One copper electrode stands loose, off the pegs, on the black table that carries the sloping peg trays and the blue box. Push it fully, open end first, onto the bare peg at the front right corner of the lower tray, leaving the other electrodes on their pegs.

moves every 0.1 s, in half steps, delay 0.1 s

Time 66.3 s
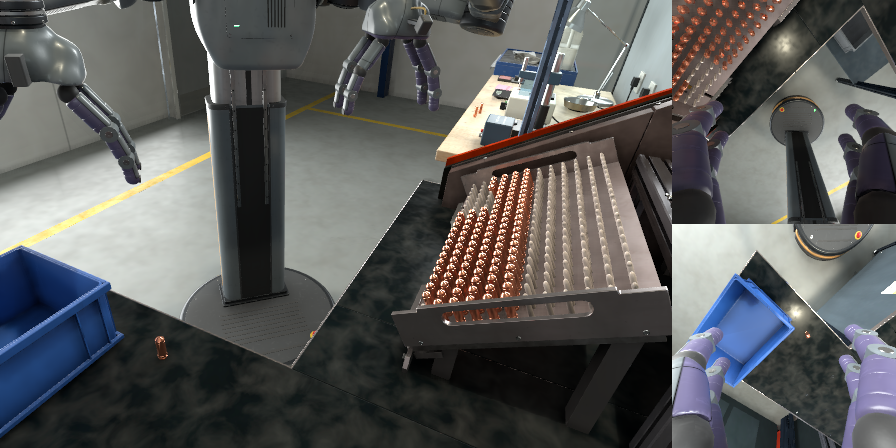C531 R412565382500600500594500534151t522413676i522587676m478587676r478413676e341525456 L527552450500600500406500466151t522588676i522412676m478412676r478588676e590516530

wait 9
Rt500501500i500499500m500499500r500501500
Rt500509500i500491500m500491500r500509500
R502502501500498500500t500512500i500488500m500488500r500512500
R504506500500494500500t500511500i500489500m500489500r500511500
R505508498500492500500t500508499i500490499m500490499r500510499
R506508496500490500500t500505500i500489500m500489500r500511500
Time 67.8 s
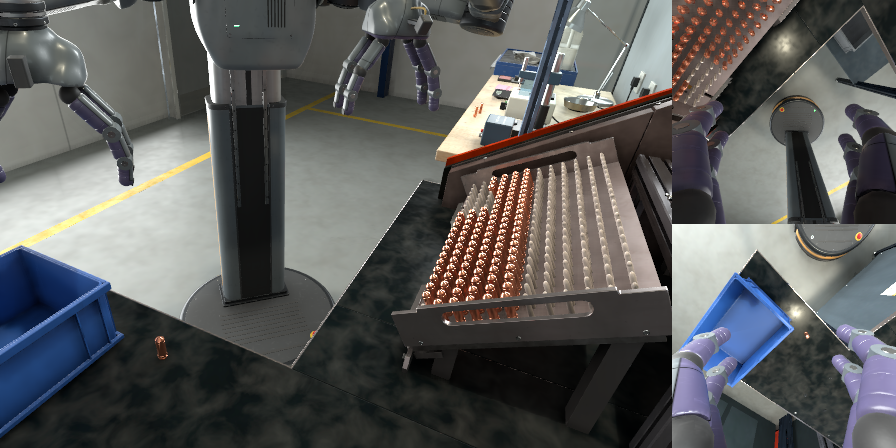C531 R413565382500600500593500536133t522424676i522576676m478576676r478424676e341525456 L527552450500600500406500466151t522588676i522412676m478412676r478588676e590516530

R508510497500486500500t500505500i500489500m500489500r500511500
R511512496500484500500t500506500i500488500m500488500r500512500
R511514496500484500500t500508500i500489500m500489500r500511500
R511516496500482500500t500508500i500489500m500489500r500511500
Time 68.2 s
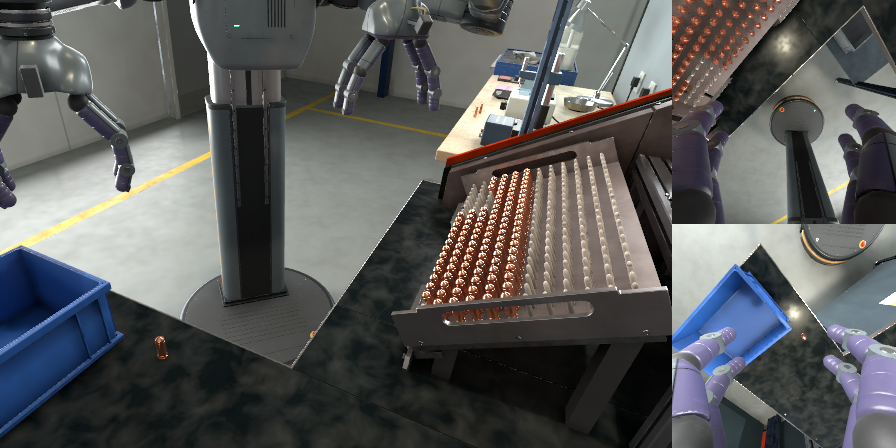C531 R414567381500600500589500546113t522431676i522563676m478563676r478437676e343526455 L527552450500600500406500466151t522588676i522412676m478412676r478588676e590516530

R513518495500480500500t500508500i500488500m500488500r500512500
R516518494500478500500t500509500i500488500m500488500r500512500
R516518494498476499500t500509500i500488500m500488500r500512500
R516520494498476499500t500509500i500488500m500488500r500512500
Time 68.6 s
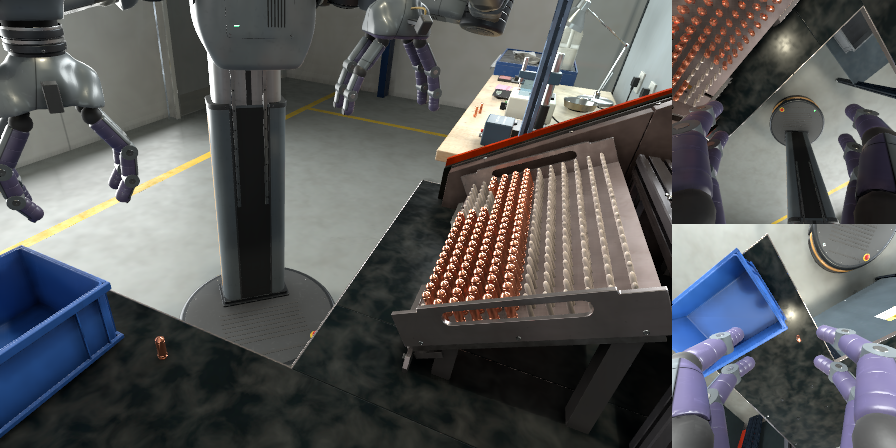C531 R417571380500600501581500559089t522441676i522549676m478549676r478451676e345527453 L527552450500600500406500466151t522588676i522412676m478412676r478588676e590516530

R516524494500476500500t500509500i500488500m500488500r500512500
R516524494500474500500t500511500i500488500m500488500r500512500
R519522493500472500500t500512500i500495500m500495500r500505500
R519522493500470500500t500512500i500494500m500494500r500506500
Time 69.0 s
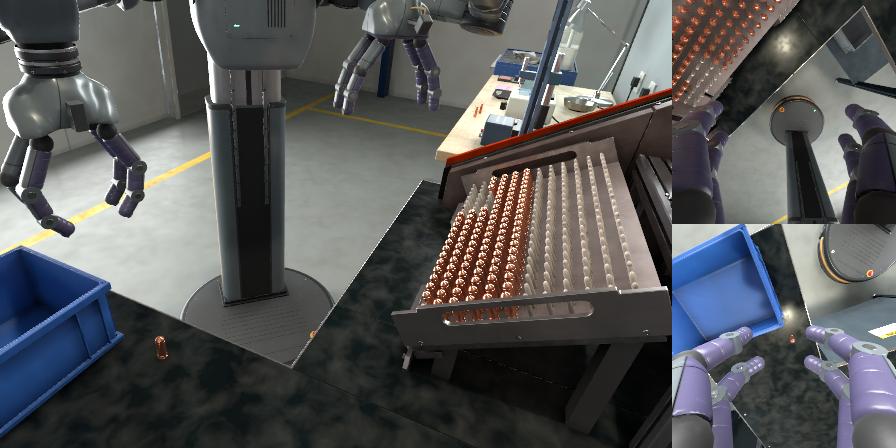C531 R421577378500600500567500574064t522453676i522536676m478536676r478464676e348529452 L527552450500600500406500466151t522588676i522412676m478412676r478588676e590516530

R519524493498470499500t500512500i500496500m500496500r500504500
R519526493498472499500t500502499i500495499m500495499r500505499
R519526493500472500500t500509497i500483495m500483495r500517495
R519524491500470500500t500502500i500499500m500499500r500501500
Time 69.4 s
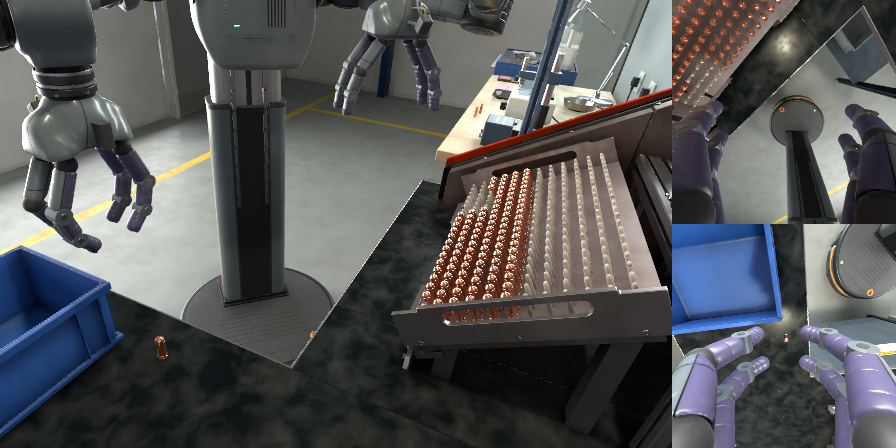C531 R425582376500600500549500587044t522467676i522530676m478530676r478470676e351531450 L527552450500600500406500466151t522588676i522412676m478412676r478588676e590516530

R519524491498470499500t500511498i500489497m500489497r500511497
R519524493498470499500t500499501i500508502m500508502r500492502
R518524495500472500500t500500501
R519524493500472500500i500508502m500508502r500492502
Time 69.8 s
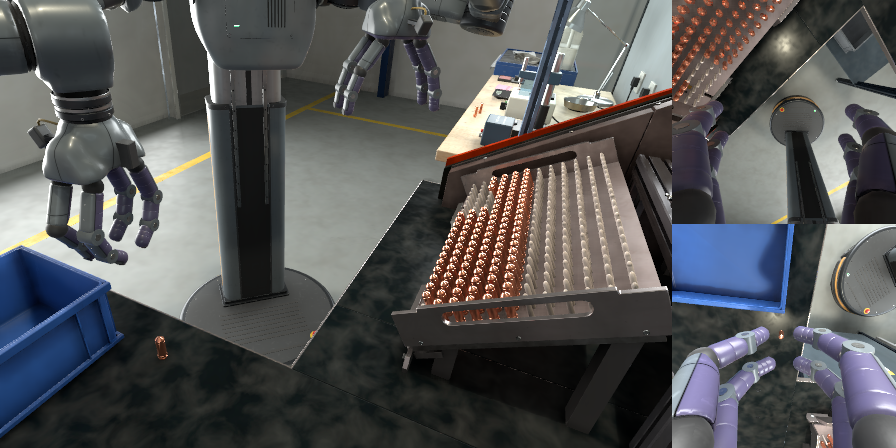C531 R430588375500600500527500596028t522473674i522521674m478521674r478479674e354533449 L527552450500600500406500466151t522588676i522412676m478412676r478588676e590516530

R519524493498472499500
R519524493498474499500
R517522492500474500500
R516520494500474500500
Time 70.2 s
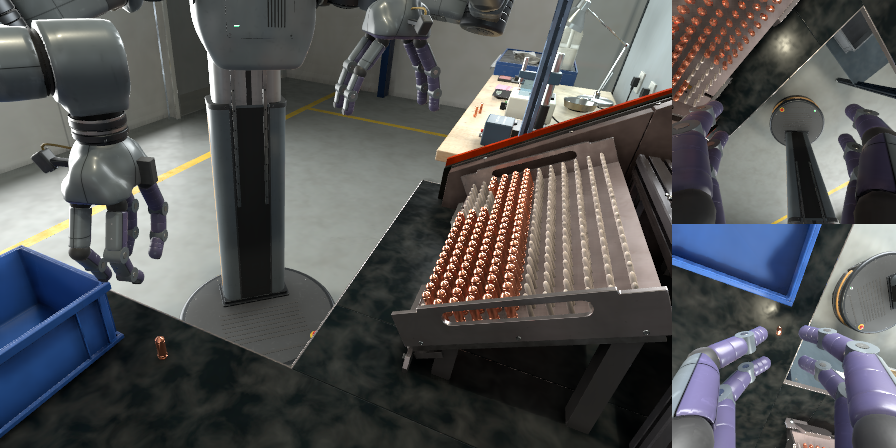C531 R434593373500600500506500600039t522471676i522529676m478529676r478471676e358534447 L527552450500600500406500466151t522588676i522412676m478412676r478588676e590516530

R515520496498476499500
R515518496498478499500
R513516495500480500500
R511516494500482500500
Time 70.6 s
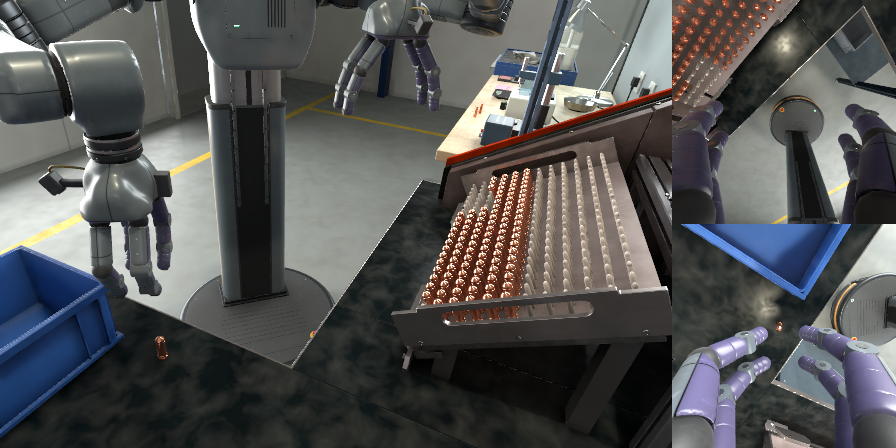C531 R437598372500600500486500599039t522471676i522529676m478529676r478471676e361535446 L527552450500600500406500466151t522588676i522412676m478412676r478588676e590516530

R511514496500482500500
R511512496500484500500
R509510495498488499500
R507508499498490499500
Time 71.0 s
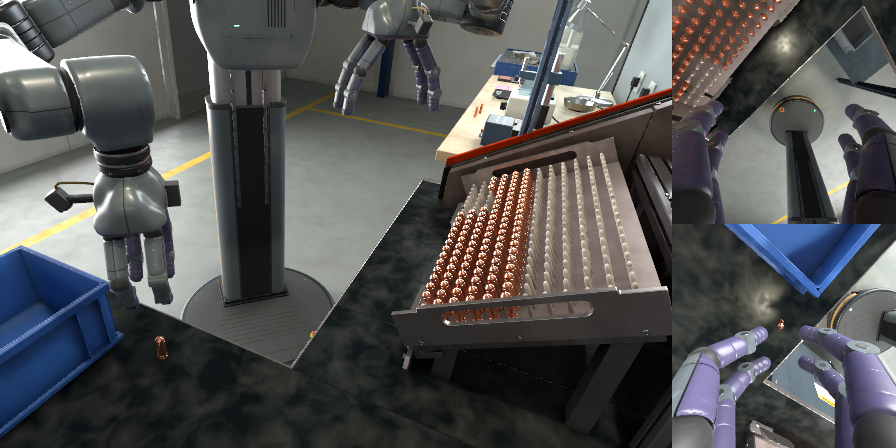C531 R440601371500600501473499596039t522471676i522529676m478529676r478471676e364536445 L527552450500600500406500466151t522588676i522412676m478412676r478588676e590516530

R504508500500492500500
R503506499500494500500
R503502499
R502502501500498500500
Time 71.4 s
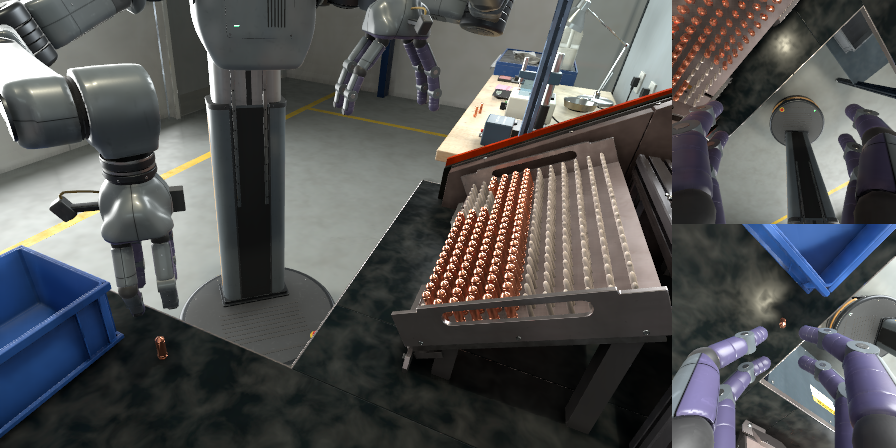C531 R441603370500600500466500594039t522471676i522529676m478529676r478471676e365537445 L527552450500600500406500466151t522588676i522412676m478412676r478588676e590516530

R500500500
hold
hold
R500502500t500504500i500496500m500496500r500504500
R502506501t500505500
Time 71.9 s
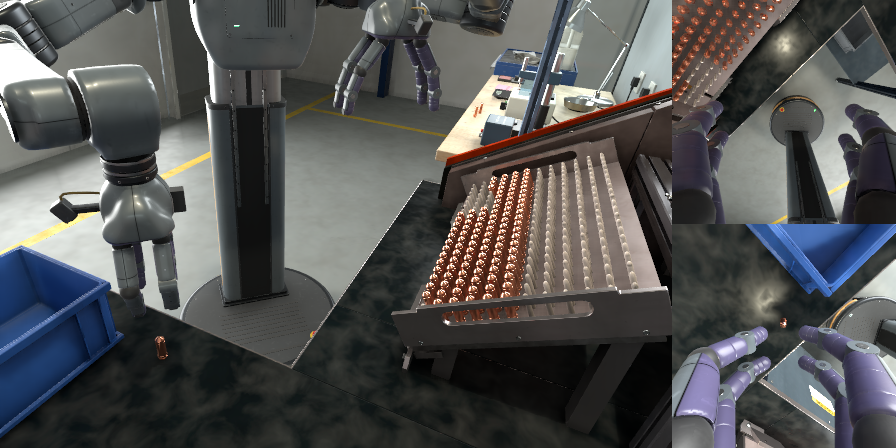C531 R441603370500600500466500594039t522471676i522529676m478529676r478471676e365537444 L527552450500600500406500466151t522588676i522412676m478412676r478588676e590516530

R504514502t500505500i500496500m500496500r500504500
R504518502t500502499i500497499m500497499r500503499
R504524502t500509497i500486496m500486496r500514496
R504528502t500503499i500497499m500497499r500503499
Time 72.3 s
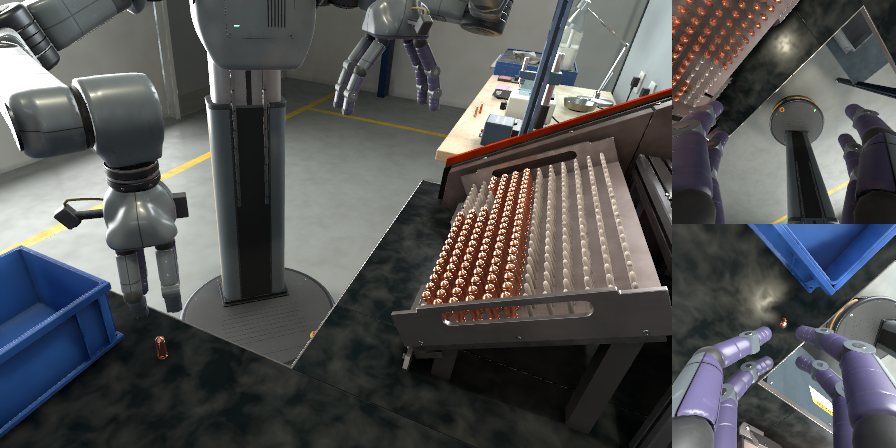C531 R442606370500600500466500594030t522476676i522525676m478525676r478475676e366538445 L527552450500600500406500466151t522588676i522412676m478412676r478588676e590516530

R504530502t500509498i500488497m500489497r500512497
R504532502t500496502i500506503m500506503r500494503
R506534501t500496502
R506534501
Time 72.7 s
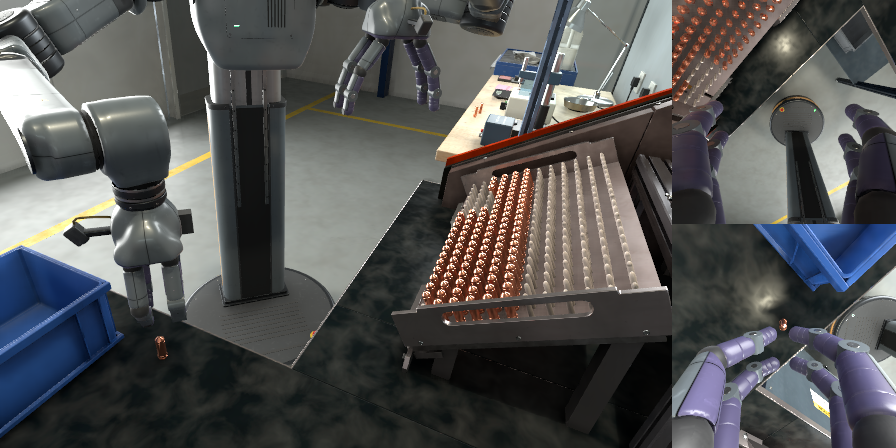C531 R442613371500600501466499594014t522483674i522515673m478516673r478485673e367540445 L527552450500600500406500466151t522588676i522412676m478412676r478588676e590516530

R506532501
R505532503i500501500m500501500r500499500
R505530504
R504530502497500501500
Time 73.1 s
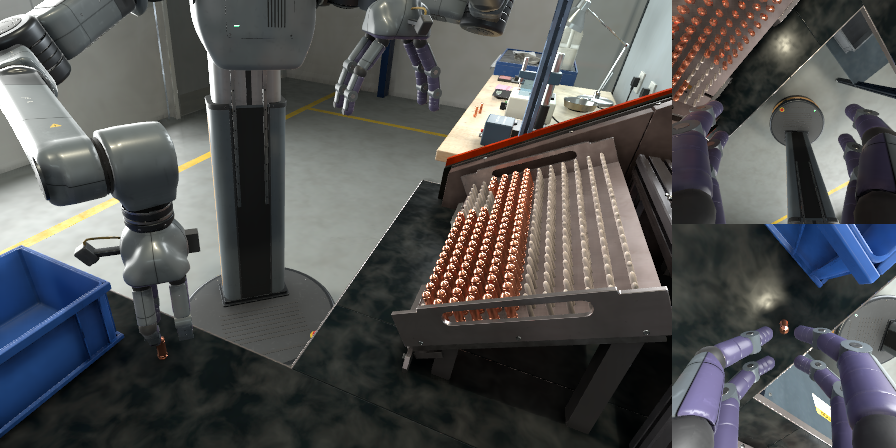C531 R444620371500600501466499594026t522477676i522523676m478523676r478477676e370542445 L527552450500600500406500466151t522588676i522412676m478412676r478588676e590516530

R504524502
R504520502
R502514501
R502508501
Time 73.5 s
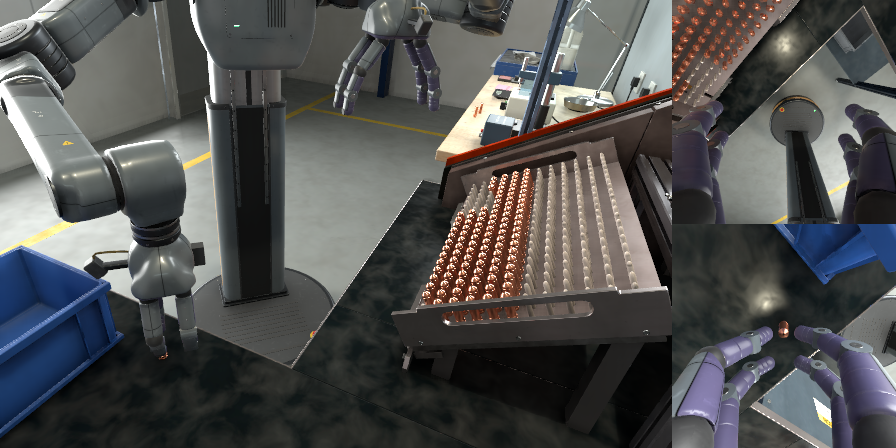C531 R445626371500600500466500594027t522477676i522523676m478523676r478477676e371544445 L527552450500600500406500466151t522588676i522412676m478412676r478588676e590516530

R500504500
hold
hold
R500498500
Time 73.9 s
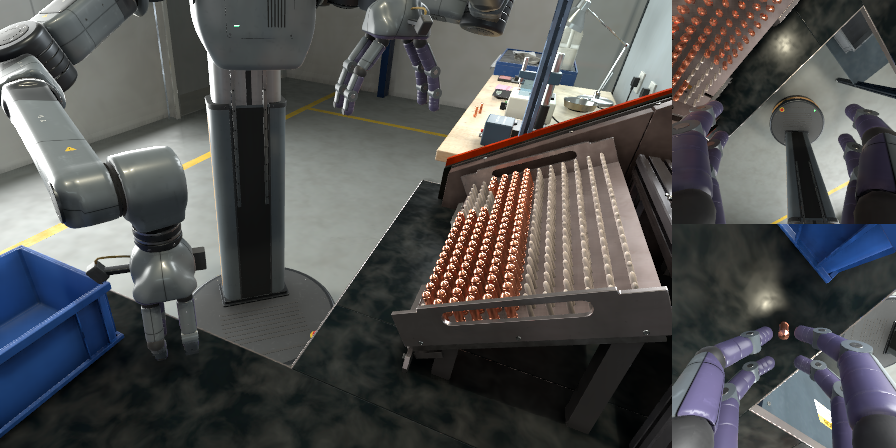C531 R445627371500600499466500594027t522477676i522523676m478523676r478477676e371545446 L527552450500600500406500466151t522588676i522412676m478412676r478588676e590516530

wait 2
Rt500505500i500495500m500495500r500505500
hold
Rt500505500i500495500m500495500r500505500
Rt500505500i500494500m500494500r500506500
Rt500505500i500495500m500495500r500505500
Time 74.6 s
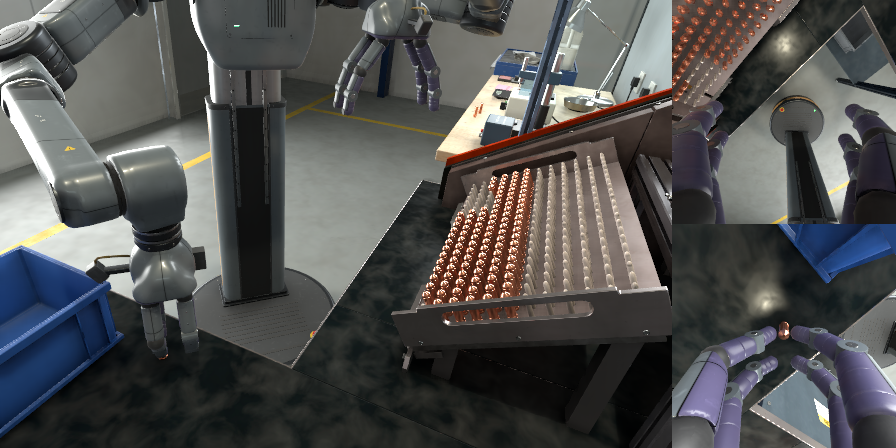C531 R445627371500600499466500594017t522482676i522518676m478518676r478482676e371545446 L527552450500600500406500466151t522588676i522412676m478412676r478588676e590516530

Rt500505500i500495500m500495500r500505500
Rt500501500i500499500m500494500r500506500
Rm500494500r500506500
Rm500494499r500506499
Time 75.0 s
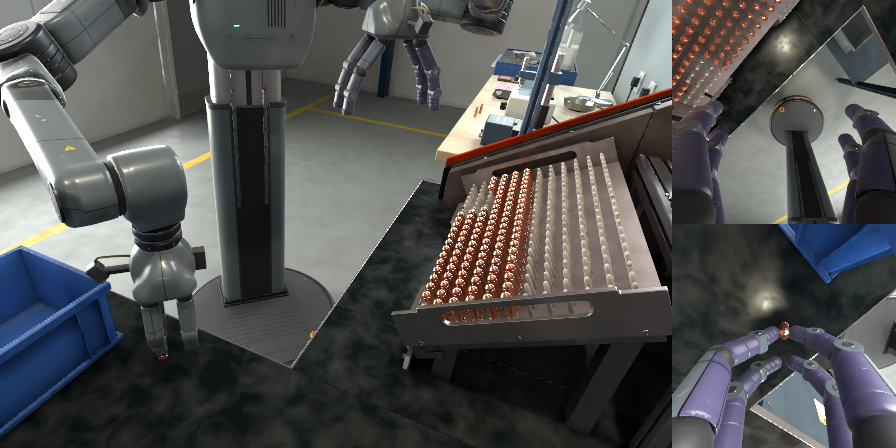C531 R445627371500600499466500594011t522485677i522516677m478512676r478488676e371545446 L527552450500600500406500466151t522588676i522412676m478412676r478588676e590516530

Rt500502499i500497499m500499499r500501499
Rt500508497i500489496m500492496r500508496
Rt500514494i500480491m500484492r500516492
Rt500517492i500475488m500479489r500521489
Rt500516493
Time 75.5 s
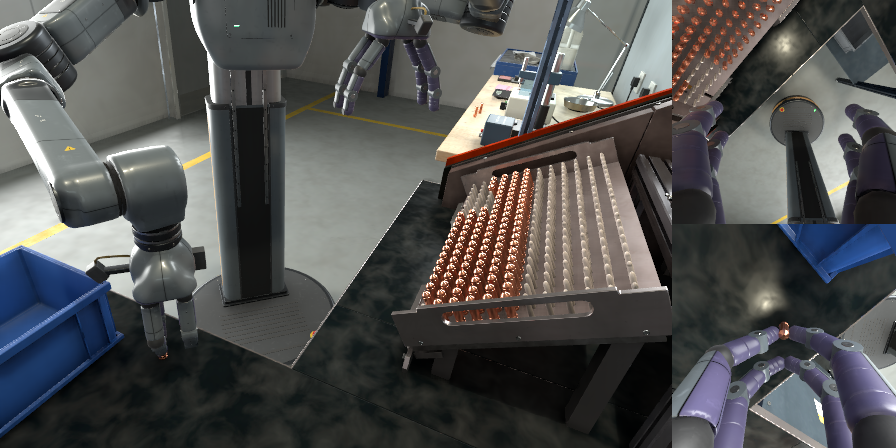C531 R445627371500600499466500594009t522487676i522514676m478507675r478493675e371545446 L527552450500600500406500466151t522588676i522412676m478412676r478588676e590516530

hold
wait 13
R500496500
R500492500
R500484500
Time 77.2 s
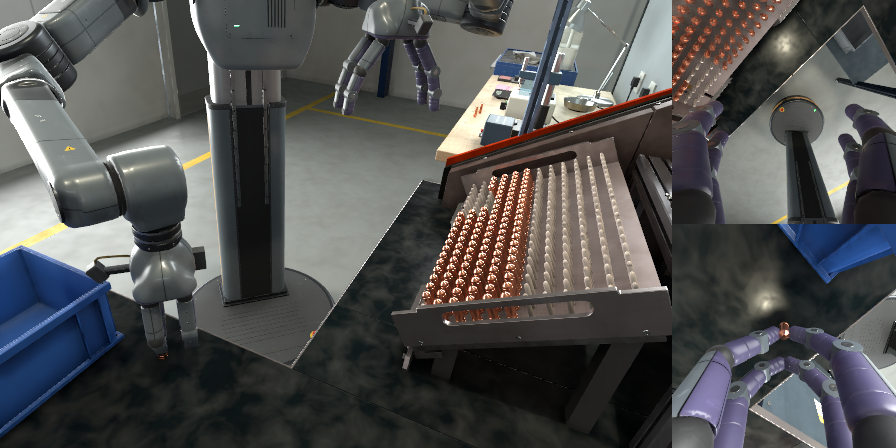C531 R445627371500600499466500594008t522487676i522514676m478507674r478493674e371545446 L527552450500600500406500466151t522588676i522412676m478412676r478588676e590516530

R500478500
R502474501
R502470501
R504464502
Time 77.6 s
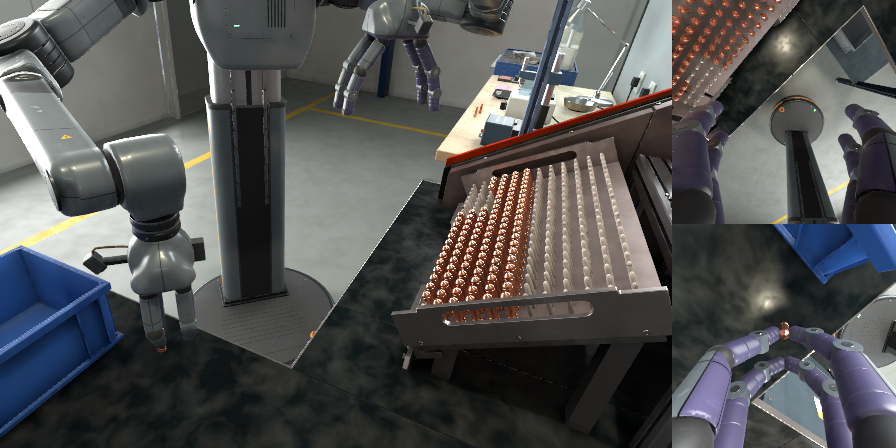C531 R445623371500600499466501594008t522487676i522514676m478507674r478493674e370543445 L527552450500600500406500466151t522588676i522412676m478412676r478588676e590516530

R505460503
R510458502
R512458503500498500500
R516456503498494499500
